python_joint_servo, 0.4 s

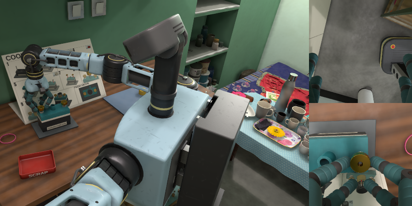R joints 89 8 -83 38 -96 93 148, 626 -121 115, 0 0 -100, 48 88 0, 24, tips 19 -20 131, 19 20 131, -19 12 131, -19 -12 131. L joints 30 119 -26 111 -64 88 -83, 338 472 221, 0 0 -100, 0 -100 0, 112, tips 19 66 131, 19 -66 131, -19 -66 131, -19 66 131. Torso joints 632. Base. Camera -160 576 811, 32 -78 -55, -89 -44 11
right.servo_j([1.561, 0.141, -1.456, 0.658, -1.669, 1.632, 2.587])
right.gripper.move(0.024)
right.move_thumb(0.019, -0.020, 0.131)
right.move_index(0.019, 0.020, 0.131)
right.move_middle(-0.019, 0.012, 0.131)
right.move_ring(-0.019, -0.012, 0.131)
left.servo_j([0.529, 2.085, -0.449, 1.940, -1.111, 1.536, -1.456])
left.gripper.move(0.112)
left.move_thumb(0.019, 0.066, 0.131)
left.move_index(0.019, -0.066, 0.131)
left.move_middle(-0.019, -0.066, 0.131)
left.move_ring(-0.019, 0.066, 0.131)
torso.move(0.632)
base.move(0.000, 0.000, 0.000)

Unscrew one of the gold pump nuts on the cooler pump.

right.servo_j([1.568, 0.093, -1.465, 0.591, -1.663, 1.628, 2.114])
right.gripper.move(0.022)
right.move_index(0.019, 0.018, 0.131)
right.move_middle(-0.019, 0.006, 0.131)
right.move_ring(-0.019, -0.006, 0.131)
